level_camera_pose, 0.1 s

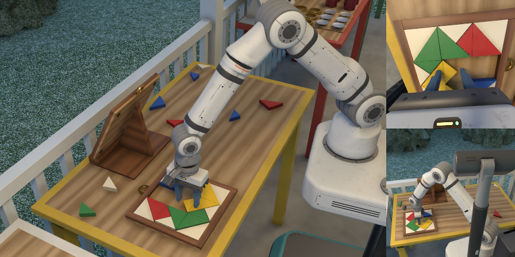R -23 921 887, 0 100 0, -88 0 47, 46. Base. Camera 960, 0 60 80, 100 1 0
R494730472500600500412500547046 B500500500

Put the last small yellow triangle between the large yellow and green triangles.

R494730472500600500412500547049
